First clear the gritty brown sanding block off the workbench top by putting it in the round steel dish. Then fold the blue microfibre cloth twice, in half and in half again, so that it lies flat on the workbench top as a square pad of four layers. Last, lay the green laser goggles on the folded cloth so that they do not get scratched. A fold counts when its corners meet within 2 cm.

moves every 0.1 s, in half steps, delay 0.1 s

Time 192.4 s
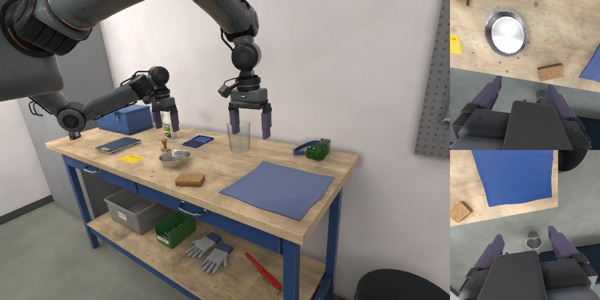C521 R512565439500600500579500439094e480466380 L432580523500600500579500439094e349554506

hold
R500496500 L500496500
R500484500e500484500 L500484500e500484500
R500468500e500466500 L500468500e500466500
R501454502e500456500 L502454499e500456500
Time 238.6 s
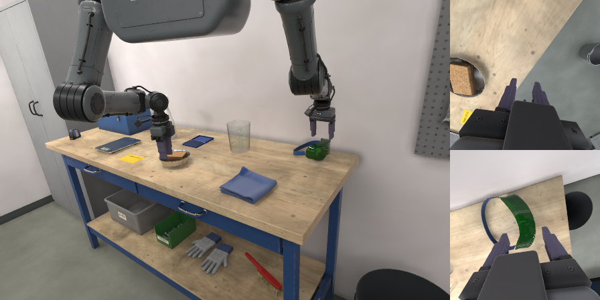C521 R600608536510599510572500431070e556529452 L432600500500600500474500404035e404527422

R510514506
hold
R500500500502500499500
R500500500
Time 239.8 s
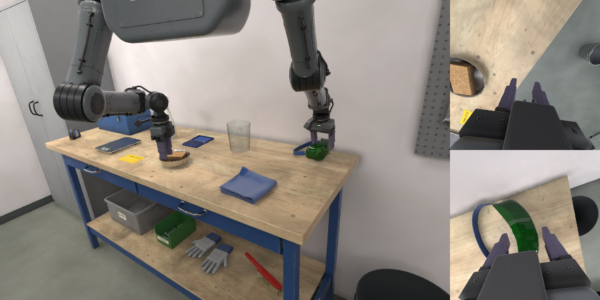C521 R601618537515598514570500428070e557526455 L432600500500600500474500404035e404527422

R502498499500500500495
hold
R500500500
hold
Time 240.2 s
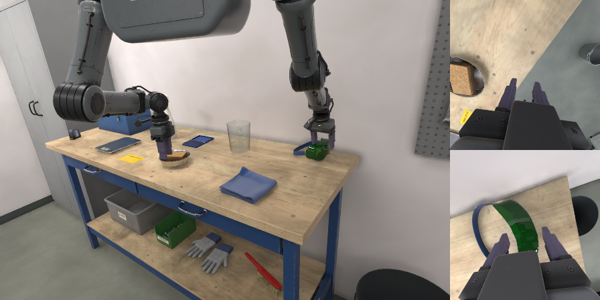C521 R601618537515598514570500428069e557526455 L432600500500600500474500404035e404527422

R500500500500500500495
R500500500
R500500500500500500495
hold
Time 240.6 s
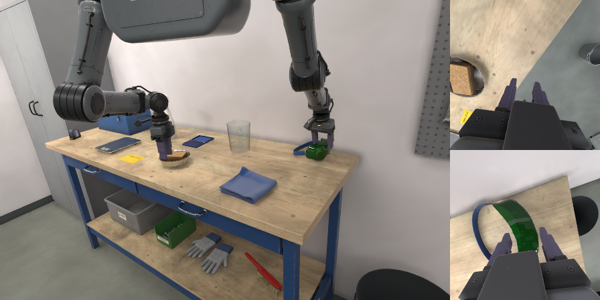C521 R601618537515598514570500428055e557526455 L432600500500600500474500404035e405527422

R500500500500500500495
hold
R500500500500500500495
hold
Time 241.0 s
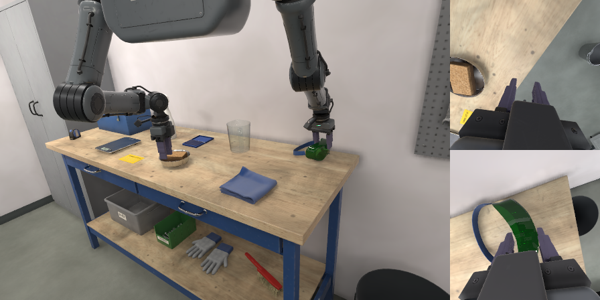C521 R601618537515598514570500428046e557526455 L432600500500600500474500404035e405527422

R500500500500500500495
hold
R500496500
R500478500
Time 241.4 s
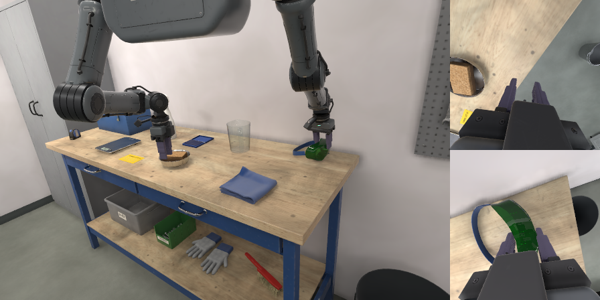C521 R601618537515598514570500428045e557527455 L432600500500600500474500404035e405527422

R499458498500500500505
R489442492
R475436481
R450456462
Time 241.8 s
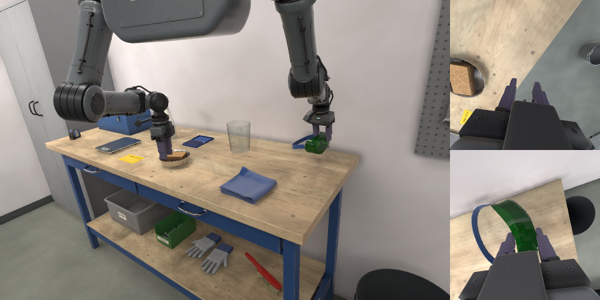C521 R598606535515598515570500428045e553532447 L432600500500600500474500404035e405527422

R429482445
R416496436
R414500437
R414502437
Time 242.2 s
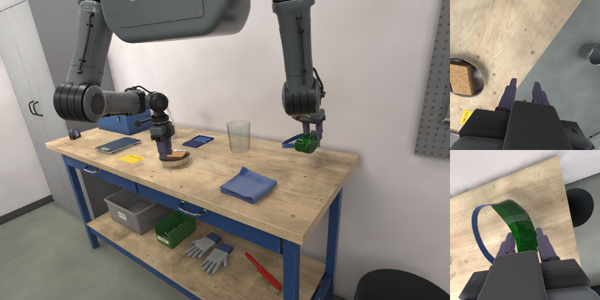C521 R583603524515598515570500428045e547538433 L432600500500600500474500404035e405527422

R414502437
R416502436
R416502436
R414502437
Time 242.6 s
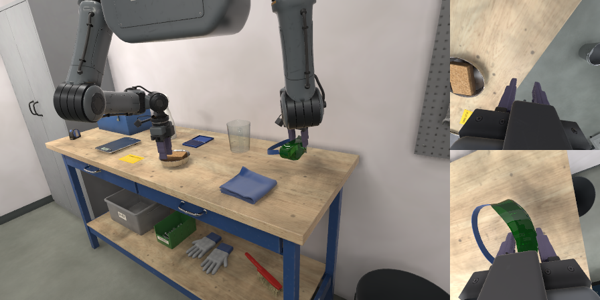C521 R565604510515598515569500428045e542541415 L432600500500600500474500404035e405527422

R416500436
R417500438
R417502438
R415502439
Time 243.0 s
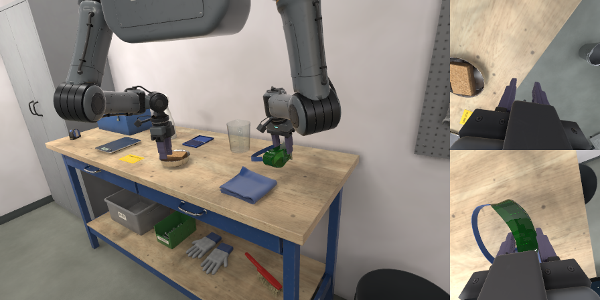C521 R544604494515598515569500428045e547539398 L432600500500600500474500404035e405527422

R417500438
R417500438
R417500438
R422502444
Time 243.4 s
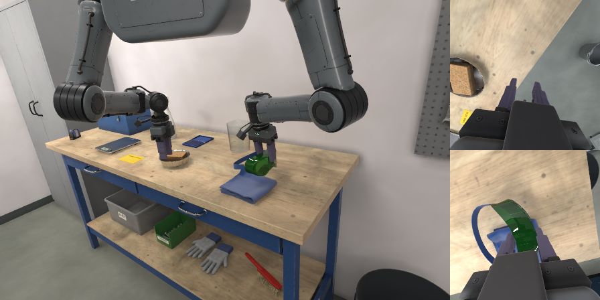C521 R525604480515598515569500428045e559536397 L432600500500600500474500404035e405527422

R434506452
R459512471
R483516488
R495512498
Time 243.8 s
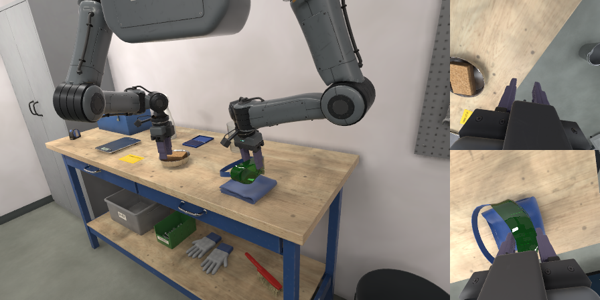C521 R516606473515598514569500428045e564535401 L432600500500600500474500404035e404527422

hold
hold
hold
hold
R502516499
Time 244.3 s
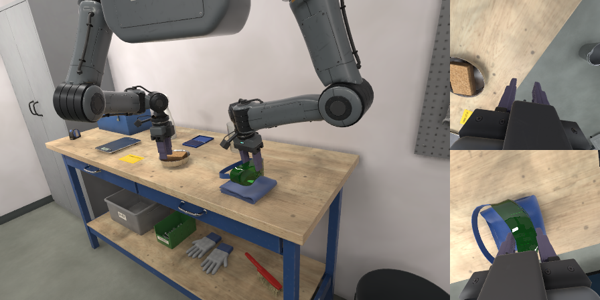C521 R515607473515598514569500428045e562536400 L432600500500600500474500404035e404527422

R502532499
R500532500
R501524502502502499529
R500514500
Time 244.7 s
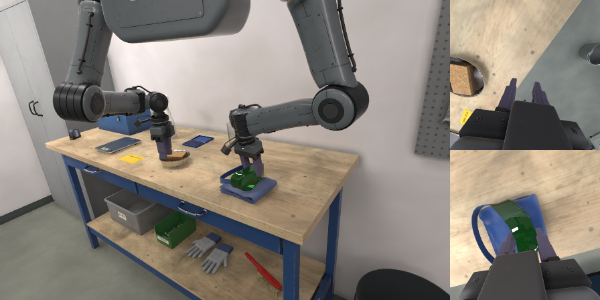C521 R516613473515598514569500428045e558537398 L432600500500600500474500404035e404527422

hold
hold
hold
hold
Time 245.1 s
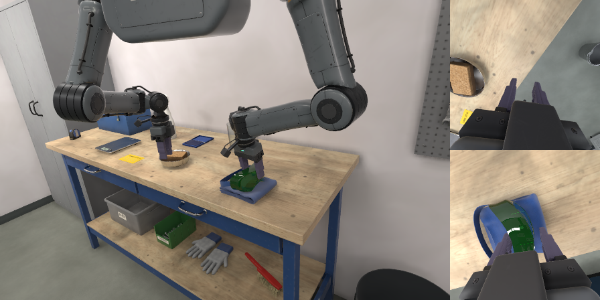C521 R516614473516598515569500427074e558537398 L432600500500600500474500404035e404527422

hold
hold
R501496502
R501478502
R503454501
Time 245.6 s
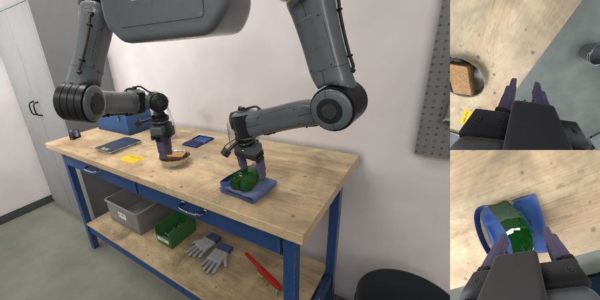C521 R516613473515598515569500427074e559537398 L432600500500600500474500404035e405527422

R511430504
R523416507
R545424514
R558444519
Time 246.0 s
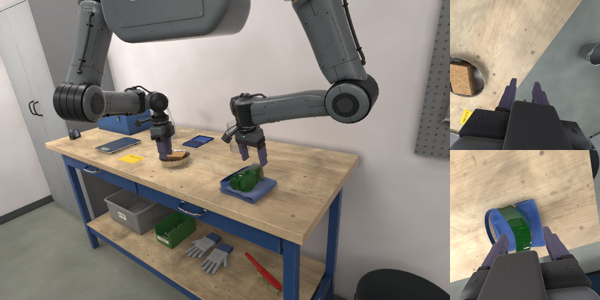C521 R518599474515598515569500428074e568534403 L432600500500600500474500404035e405527422

R547466515
R529480508
R513490505500500500500
hold
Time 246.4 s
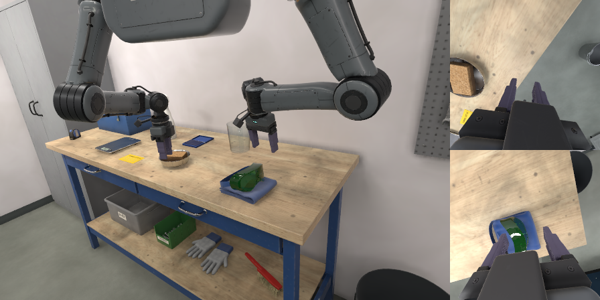C521 R528590477515598515569500428074e571532399 L432600500500600500474500404035e405527422

hold
hold
hold
hold
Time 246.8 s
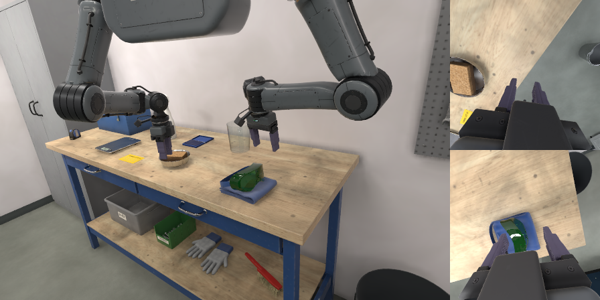C521 R528590477515598515569500428074e571532399 L432600500500600500474500404035e405527422

hold
hold
hold
hold
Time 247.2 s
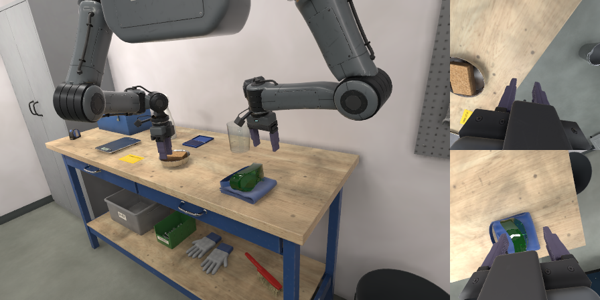C521 R528590477515598515569500428074e571532399 L432600500500600500474500404035e404527422

hold
hold
hold
hold
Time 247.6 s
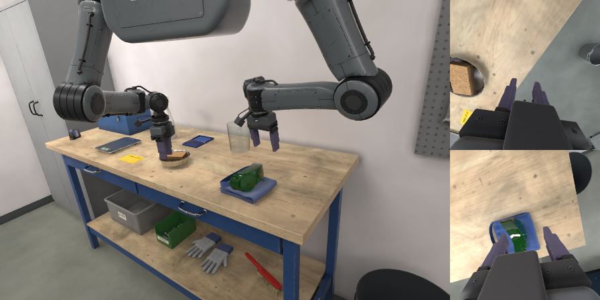C521 R528590477515598515569500428074e571532399 L432600500500600500474500404035e404527422

done
